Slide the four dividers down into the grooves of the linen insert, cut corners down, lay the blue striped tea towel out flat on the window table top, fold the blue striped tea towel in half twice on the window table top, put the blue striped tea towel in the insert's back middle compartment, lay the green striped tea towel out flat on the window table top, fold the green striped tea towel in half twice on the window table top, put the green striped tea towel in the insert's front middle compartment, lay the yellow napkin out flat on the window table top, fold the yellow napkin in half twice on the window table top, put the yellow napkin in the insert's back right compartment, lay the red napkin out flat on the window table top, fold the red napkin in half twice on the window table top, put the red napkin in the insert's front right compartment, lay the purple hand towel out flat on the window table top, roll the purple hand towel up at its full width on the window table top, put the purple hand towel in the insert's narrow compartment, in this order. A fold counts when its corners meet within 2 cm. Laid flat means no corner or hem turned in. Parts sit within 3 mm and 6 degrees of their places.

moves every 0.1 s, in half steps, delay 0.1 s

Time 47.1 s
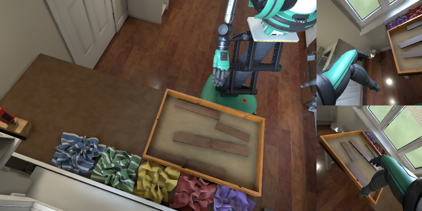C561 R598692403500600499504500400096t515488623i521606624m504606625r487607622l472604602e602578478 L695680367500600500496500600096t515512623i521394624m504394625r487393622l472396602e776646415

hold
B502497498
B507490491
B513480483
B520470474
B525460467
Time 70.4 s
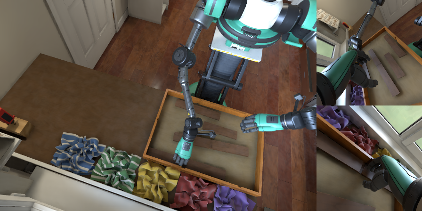C561 R557749312499600499471499404040t515519624i521574625m504574625r488575622l472577609e553682419 L625691332499600500595501470070t515496624i521410625m504411625r488411621l473410609e717644368

hold
hold
R500500500
R500504500
R500506500
R502506501
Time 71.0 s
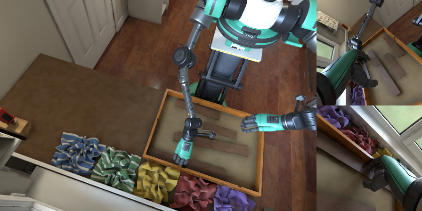C561 R557750312499600499471499404040t515519624i521574625m504574625r488575622l472577609e553682419 L625691332500600500595500468070t515496624i521410625m504411625r488411621l473410609e716644368

R502506501
R502506501
R500506500
R500506500
R499506502
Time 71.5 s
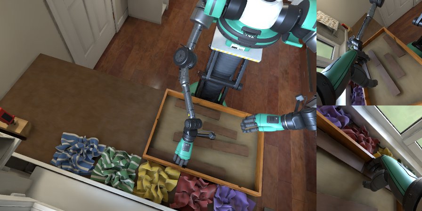C561 R557751312499600499471499404040t515519624i521574625m504574625r488575622l472577609e554682418 L625691332500600500595500468070t515496624i521410625m504411625r488411621l473410609e716644368

R499510502
R499512502i500501500
R500500500
R499500502i500502501m500501501
Rm500501501
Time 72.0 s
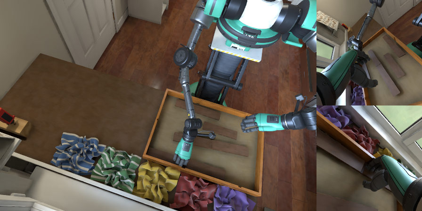C561 R557751312499600499471499404040t515519624i521574625m504574625r488575622l472577609e554682418 L626691332500600500595500468070t515496624i521410625m504411625r488411621l473410609e716644368

hold
Rm500501500
Rm500501500
Ri500502500
R499504502
hold
R499506502
Ri501502500
R501506504
R502508509
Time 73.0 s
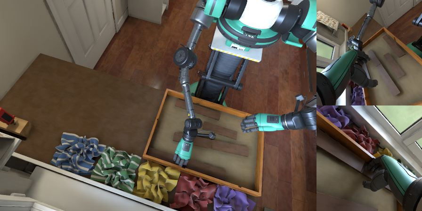C561 R557751312499600499471498404041t515519624i521574625m504575625r488575622l472577609e554682418 L626691332500600500595500468070t515496624i521410625m504411625r488411621l473410609e716644368

R502508515i500501500m500499500
R505508520
R506508523i500498500
R505508520m500498500
R505508520i500497500
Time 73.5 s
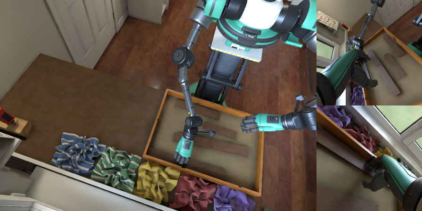C561 R559751315499600498471498404042t515519624i522577625m504575625r488575622l472577609e552685423 L626691332500600500595500468070t515496624i521410625m504411625r488411621l473410609e716644368

R505508520i499496500
R504508522i499495500m500499500
R505508520
R503510518i500494499m500501500
R502510513
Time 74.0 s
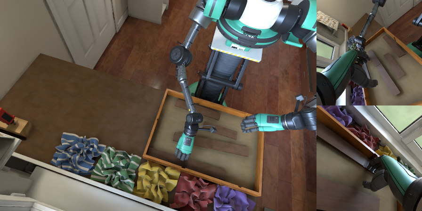C561 R560751319499600498471498404041t515519624i521577626m504573625r488575622l472577609e549687426 L626691332500600500595500468070t515496624i521410625m504411625r488411621l473410609e716644368

Ri500494499
Ri500501500
hold
hold
R502486501i500502500 L504494501
R506472500 L506488500
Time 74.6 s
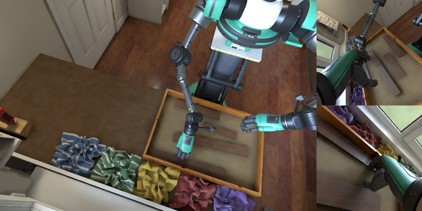C561 R560753321499600499471499404040t515519624i521573625m504574625r488575622l472577609e549687427 L625691332500600500595500468070t515496624i521410625m504411625r488411621l473410609e716644368

R519464493 L511480499
R535464487498500499500 L515474498
R556470478498502499500 L517470499
R570480474498502501500 L519466499
R575484469495502503500 L518464501
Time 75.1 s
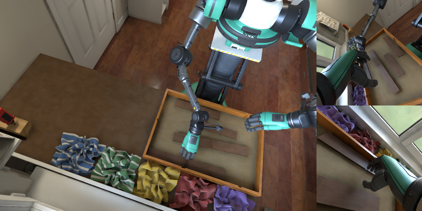C561 R567745318500600498471498404041t515519624i521575625m504574625r488575622l472577609e551686425 L628685332500600500595500468070t515496624i521410625m504411625r488411621l473410609e719642368

R573486471 L519464499
R572486473496502501500 L517464499
R572484473496502501500 L517462499
R575484469496502501500 L519462499
R577486470496500501500e550470462 L519462499
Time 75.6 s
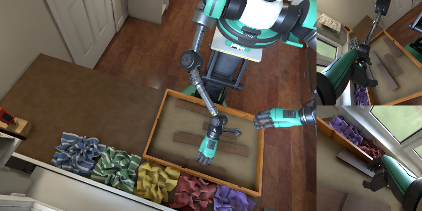C561 R586741311498600495469495405041t515519624i521575625m504574625r488575622l472577609e564685417 L633676331499600500595500468070t515496624i521410625m504411625r488411621l473410609e721640370

R567488475496500501500e539464463 L517468499
R551490481e531468471 L513474498
R537492486498502501500e527476479 L509482498
R526494491e519484485 L506486500
R512496495
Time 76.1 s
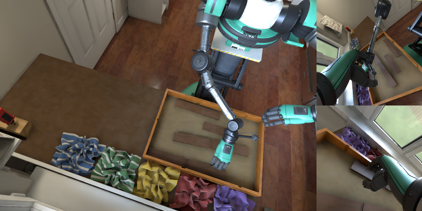C561 R601738304497600492468492405041t515519624i521575625m504574625r488575622l472577609e575677408 L637669331500600500595500468070t515496624i521410625m504411625r488411621l473410609e723637371

hold
R500498500 L499500502
hold
hold
hold
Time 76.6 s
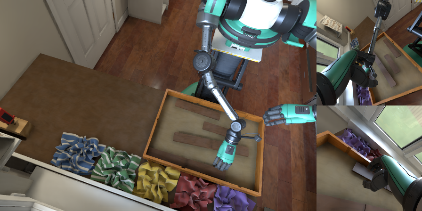C561 R603738304497600492468491406041t515519624i521575625m504574625r488575622l472577609e576676407 L637668331500600500595500468070t515496624i521410625m504411625r488411621l473410609e723637371

Rt504502501i500504501m500501500
Rt527515499i501516501m500513503r500505501l500501500
Rt548536486i503542492m500538501r498525501l497508499
Rt546555469i505556477m500559490r497545494l493520495
Rt519562457i504544476m500556479r496555480l490534485
Rt494550462i503524482m500532482r497541477l492534480
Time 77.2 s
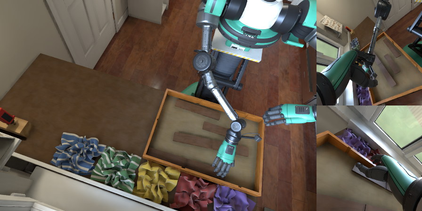C561 R603738304497600492468491406048t570564604i525627612m504626622r485612620l467592606e576676407 L637668331500600500595500468070t515496624i521410625m504411625r488411621l473410609e723637371

Rt486529478i501510490m501512490l496520486
Rt491512491i501503497m501501499
Rt495497506i501493507m500479513r500492507
Rt493488515i502485513m500423513r503445521l502477513
Rt484482518i502474519m501399474r506404496l511434508
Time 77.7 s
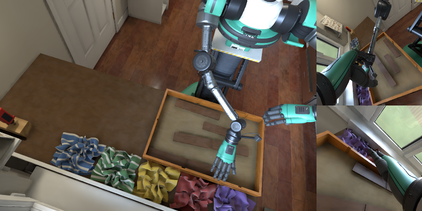C561 R603738304497600492468491406020t559599578i527637603m504631619r483635607l461618591e576676407 L637668331500600500595500468070t515496624i521410625m504411625r488411621l473410609e723637371

Rt475483514m501427440r507413453l515422475
Rt477491506r500456442l511450452
Ri500496502r501492464l507486460
Rt495494495i500495502m500500494r501501488
R500500500m500500498r500501495l501501495
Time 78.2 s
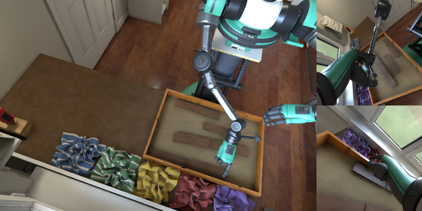C561 R603738304497600492468491406000t532584595i529614620m505540566r490537562l478537557e576676407 L637668331500600500595500468070t515496624i521410625m504411625r488411621l473410609e723637371

R498502499498496499500t501497499
R497506497496490501500t501497500r500500499
R493512496496482501500t499498500e477500502
R491516495494474500500e470498504
R485518494492472500500e469502508
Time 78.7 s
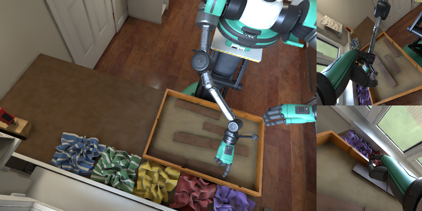C561 R602740303497599489477489403000t533578594i529610621m505540564r490538559l478538554e574676408 L637668331500600500595500468070t515496624i521410625m504411625r488411621l473410609e723637371

R487520494492470500500
R487526494492470500500
R490528493492470500500
R491532495492478500500
R494538498496488501500
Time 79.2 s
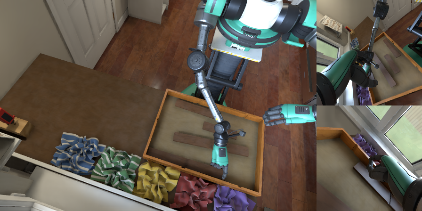C561 R599747301501598481504481402000t532578594i529610621m505540564r490538559l478538554e569677409 L637668331500600500595500468070t515496624i521410625m504411625r488411621l473410609e723637371

R498538501e523496494
R500528500e519492491
R500514500498500499500e512494495
R498506499e506498500
hold
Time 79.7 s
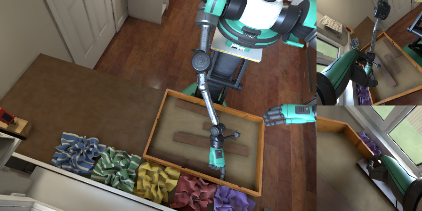C561 R599753301501598480506480402000t532578594i529610621m505540564r490538559l478538554e573677408 L638668331500600500595500468070t515496624i521410625m504411625r488411621l473410609e723637371

hold
hold
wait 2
Re507508504
R500500500
R502504501
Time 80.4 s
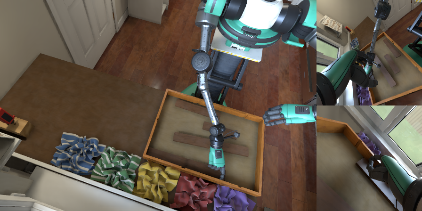C561 R599753300502598480506480402000t532578594i529610621m505540564r490538559l478538554e574677409 L637668331500600500595500468070t515496624i521410625m504411625r488411621l473410609e723637371

R500506500
R502506499
R500506500
R502504501
R499506502
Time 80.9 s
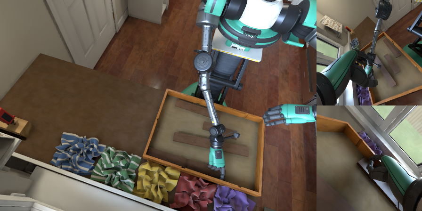C561 R599755300501598480506480402000t532578594i529610621m505540564r490538559l478538554e576677408 L637668331500600500595500468070t515496624i521410625m504411625r488411621l473410609e723637371

R502506501
R500506500
R502506501
R502508501
R500508500i500498501
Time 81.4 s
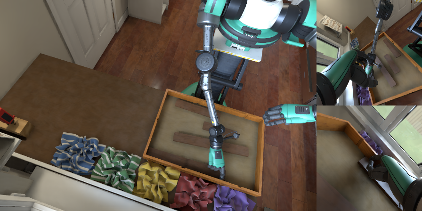C561 R599757300501598480506480402000t532578594i529612620m505540564r490538559l478538554e580676408 L637668331500600500595500468070t515496624i521410625m504411625r488411621l473410609e723637371

R502510501
R503512503502500501500i500496502
R501508502i500496502e541484493
R498504501499500502500i500496501e535488495
R500500500500500500500i500496501e498502501 L500500500
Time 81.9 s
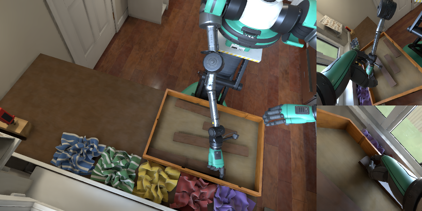C561 R599759300502598480506480402000t532578594i529611621m505540564r490538559l478538554e586674406 L637668331500600500595500468070t515496624i521410625m504411625r488411621l473410609e723637371

Ri500497501e481508503
hold
hold
hold
hold
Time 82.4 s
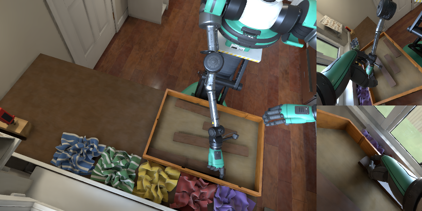C561 R600759300502598480506480402000t532578594i529610621m505540564r490538559l478538554e586674406 L637668331500600500595500468070t515496624i521410625m504411625r488411621l473410609e723637371

Re483506501
R501500504
R500498506i500496501
R501498511
R503500511
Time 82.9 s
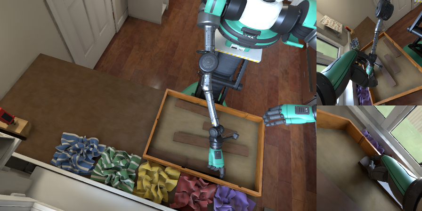C561 R600759301502598480506480402000t532578594i529609621m505540564r490538559l478538554e580676407 L637668331500600500595500468070t515496624i521410625m504411625r488411621l473410609e723638371

R504500514
R504500514
R504500514
R505500512i500498501
R505500512
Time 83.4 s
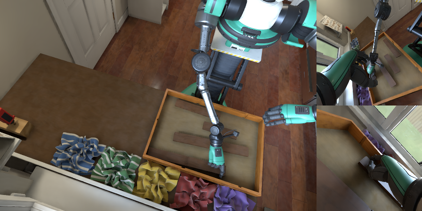C561 R601759304502598480506480402000t532578594i528609621m505540564r490538559l478538554e573678409 L637668331500600500595500468070t515496624i521410625m504411625r488411621l473410609e723638371

R505500512
R504500514
R502500513i501497501e482500503
R502498513
R503498511
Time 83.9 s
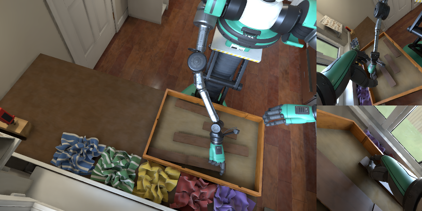C561 R602759307502598480506480402000t532578594i529610621m505540564r490538559l478538554e568680411 L637668331500600500595500468070t515496624i521410625m504411625r488411621l473410609e723638371

R505500512
R505500512
R503500511i500499501
R503500511
R505498512
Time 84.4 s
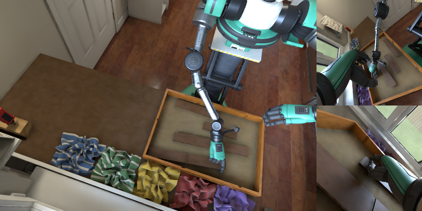C561 R603758310502598480506480402000t532578594i529610622m505540564r490538559l478538554e565681412 L637668331500600500595500468070t515496624i521410625m504411625r488411621l473410609e723637371

R502500513i500498500
R502500513i500498500
R505500512i500499500
R505498512
R503500511
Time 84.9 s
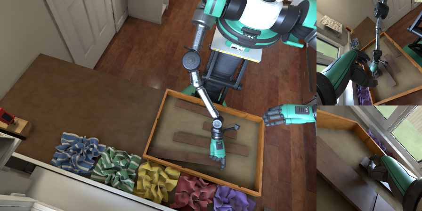C561 R604758313502598480506480402000t532578594i529609621m505540564r490538559l478538554e562682415 L637668331500600500595500468070t515496624i521410625m504411625r488411621l473410609e723637371

R503500511
R504500509
R504498509
hold
R501500502
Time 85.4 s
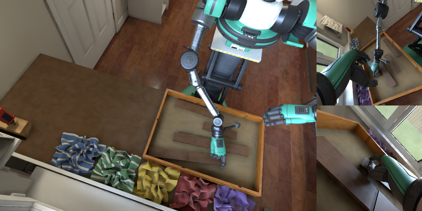C561 R605758315502598480506480402000t532578594i529609622m505540564r490538559l478538554e560683416 L637668331500600500595500468070t515496624i521410625m504411625r488411621l473410609e723637371

hold
Ri499500500
R500498500
R498484499
R493466496
R470452496506506500500i501500500
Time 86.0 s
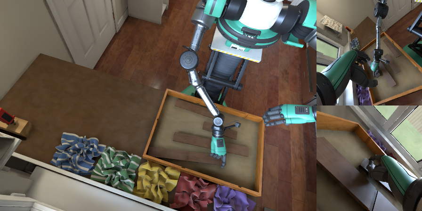C561 R604756315502598481506480402000t532578594i528609622m505540564r490538559l478538554e559683416 L637668331500600500595500468070t515496624i521410625m504411625r488411621l473410609e723637371

R443446496512512501500e454464493
R423446499516514501500
R419450500518514501500
R431460501516512501500
R452470501512510501500
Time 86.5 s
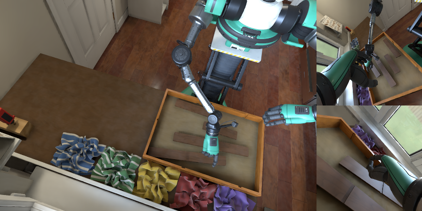C561 R588744315500600492496492400000t532578594i529609622m505540564r490538559l478538554e549675415 L637668331500600500595500468070t515496624i521410625m504411625r488411621l473410609e723638371

R473484501
hold
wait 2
Rt500499501
Rt500488513i498500501m500499508r500499503
Rt496464528i495498502m500506535r500497521l502494508
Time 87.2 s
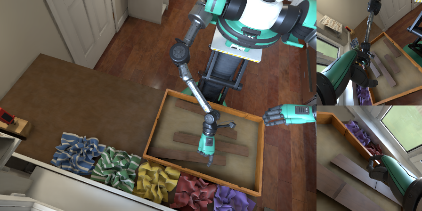C561 R583741315499600496493496400000t532578594i529609622m505540564r490538559l478538554e546672415 L637668331500600500595500468070t515496624i521410625m504411625r488411621l473410609e723638371

Rt490439529i493496502m499531554r498520553l500502536
Rt487433517i494496502m498564548r496551558l496533552
Rt487447502i497498501m499558524r498564536l491565537
Rt491469496r500545509l493558512
Rt495485496m500512499r501520499l500530496
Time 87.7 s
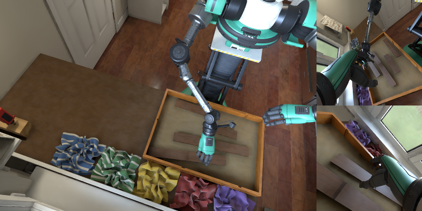C561 R583741315499600496493496400083t520503627i521606624m504595627r487582623l473569609e546672415 L637668331500600500595500468070t515496624i521410625m504411625r488411621l473410609e723638371

Rm500504499r500511498l501511495
R498500501t500506500i500496501m500496499r500498499l501493503
R490500499502502499500t500514501i500490501m500489500r500490499l500494503
R480498498t500516501i500488501m500488500r500489500
R470498498t500508500i500488500m500488500r500489500l501497501
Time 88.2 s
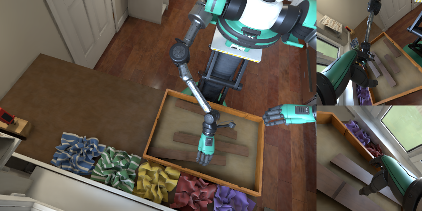C561 R583741316499600496492496400089t515496624i521600625m504600625r488598622l472594608e546672415 L637668331500600500595500468070t515496624i521410625m504411625r488411621l473410609e723638371

R463498500500502500500t500506500i500490500m500494500r500495500l500496501
R454500500502502501500i500496500m500495500r500495500
R451500498502502499500t500503500i500501500m500499500l500498501
R447498497502504499500t500509500i500498500m500498500
R449498498t500501500i500501500m500499500e486488504
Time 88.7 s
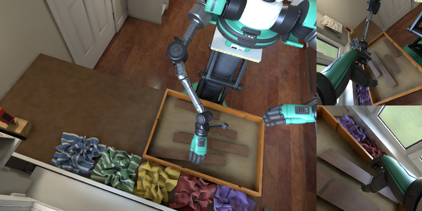C561 R572741315500600498491498400066t515507624i521588626m504588625r488587622l472589609e543671417 L637668331500600500595500468070t515496624i521410625m504411625r488411621l473410609e723638371

R451500498502502501500i500498500m500498500e487488502
R452506499502502501500l500501499e491492502
R463524500502502499500t500498500
R473534499l499502499
R489538501l499503499
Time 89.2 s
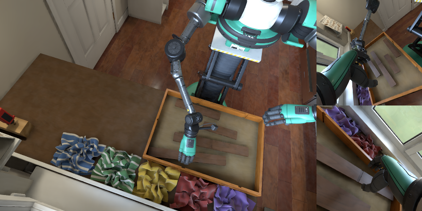C561 R560743315500600500488500401063t515508624i521586626m504586625r488586622l473587610e540670418 L637668331500600500595500468070t515496624i521410625m504411625r488411621l473410609e723637371

R498530501
R499522502
R500514500
R500506500
R500502500
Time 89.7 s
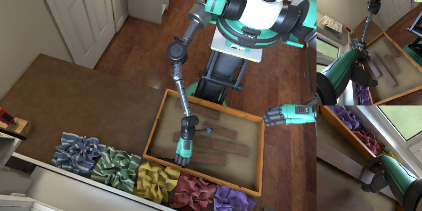C561 R559750315501600500488500401063t515508624i521586626m504586625r488586622l473587610e543672417 L637668331500600500595500468070t515496624i521410625m504411625r488411621l473410609e723637371

hold
hold
R500500500
R500502500
R502504501
R502506501
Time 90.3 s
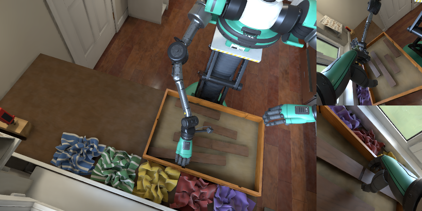C561 R559751315501600500488500401063t515508624i521586626m504586625r488586622l473587610e544673417 L637668331500600500595500468070t515496624i521410625m504411625r488411621l473410609e723637371

R501506502
R499506502
R500506500
R502508501
R502508501
